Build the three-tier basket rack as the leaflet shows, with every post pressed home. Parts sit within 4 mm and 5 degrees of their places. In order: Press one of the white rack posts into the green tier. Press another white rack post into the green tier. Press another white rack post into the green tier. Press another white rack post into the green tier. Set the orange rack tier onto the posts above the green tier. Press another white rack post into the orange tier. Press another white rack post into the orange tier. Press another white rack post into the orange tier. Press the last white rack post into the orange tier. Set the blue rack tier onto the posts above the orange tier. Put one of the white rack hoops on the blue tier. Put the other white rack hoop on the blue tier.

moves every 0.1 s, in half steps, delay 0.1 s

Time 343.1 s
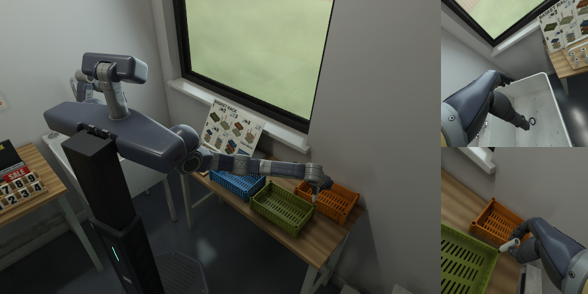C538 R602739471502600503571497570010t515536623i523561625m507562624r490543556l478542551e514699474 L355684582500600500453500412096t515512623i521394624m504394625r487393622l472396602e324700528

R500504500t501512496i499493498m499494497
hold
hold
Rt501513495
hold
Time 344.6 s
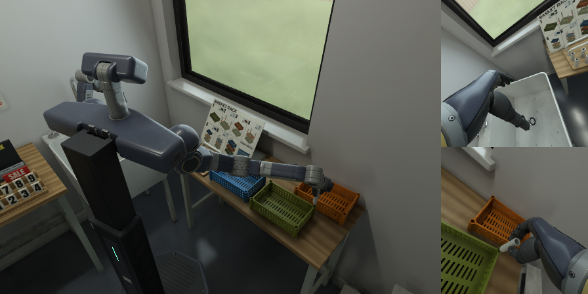C538 R602741471503600503571496570010t515536623i524561625m506561624r490543556l478542551e514700474 L354684582500600500453500412096t515512623i521394624m504394625r487393622l472396602e324700528

Re494530464
R499498498502500499500t501515495i498491497e496528464
Re495524462
Re497522461
Re497520461
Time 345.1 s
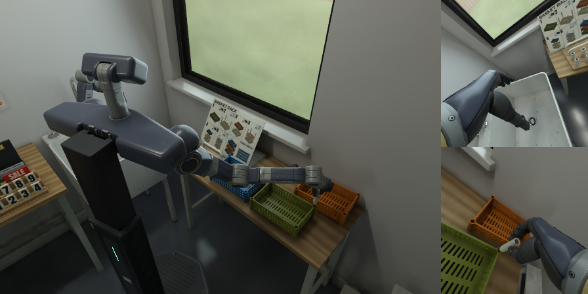C538 R602741471503600503571496570010t515536623i524561625m506561624r490543556l478542551e512708464 L354684582500600500453500412096t515512623i521394624m504394625r487393622l472396602e324700528

Re499518461
Re499516461
Rt501514495i498492497m500494497e499512461
hold
R499500498e501502487
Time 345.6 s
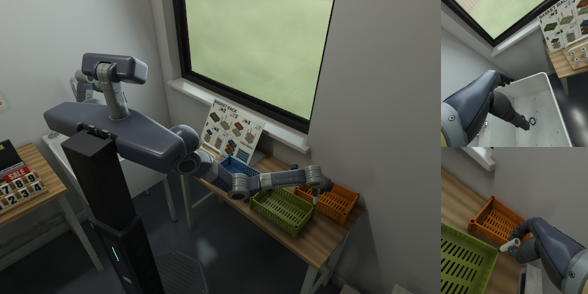C538 R602741471503600503571496570010t515536623i524561625m506561624r490543556l478542551e512712454 L355684582500600500453500412096t515512623i521394624m504394625r487393622l472396602e324700528

hold
hold
Rt501515494i499491497m500493497
hold
R499502498
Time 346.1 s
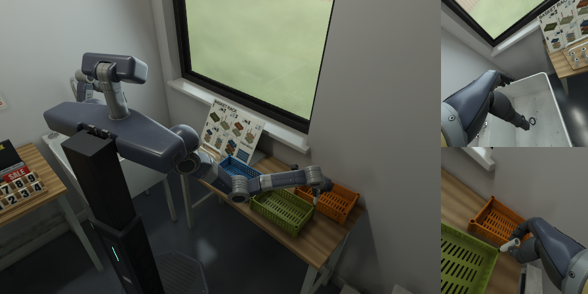C538 R602741471503600503571496570011t515536623i523561625m506562624r490543556l478542551e511713452 L355684582500600500453500412096t515512623i521394624m504394625r487393622l472396602e324700528

R499506498501500502500t502516494
R499508496502500501500m500492497
R501508496502500501500i498490497
R499510496
R499510498
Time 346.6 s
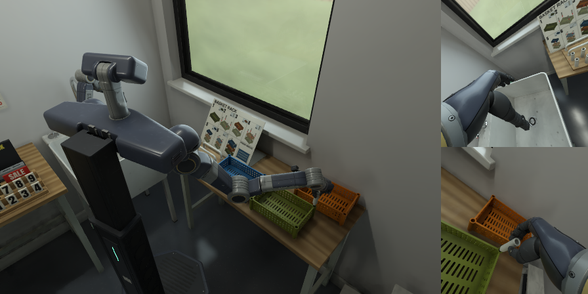C538 R603743471502600504571496570010t516536623i524561625m506561624r490543556l478542551e512713452 L355684582500600500453500412096t515512623i521394624m504394625r487393622l472396602e324700528

R499510498
R498510499
R498510499t501515494i498491496m500493497
R498510499
R499510498
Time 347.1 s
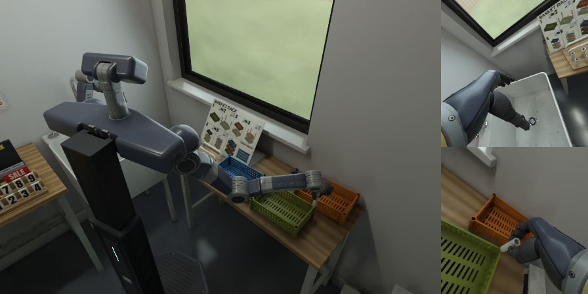C538 R603746471502600504571496570010t516536623i523561625m506561624r490543556l478542551e511713451 L354684582500600500453500412096t515512623i521394624m504394625r487393622l472396602e324700528

R499510498
R498510499t501517494i499490497m500492497
R498510499
R498514499t502521492i498488496m500490496
R498518499t503524490i498487495m500489495
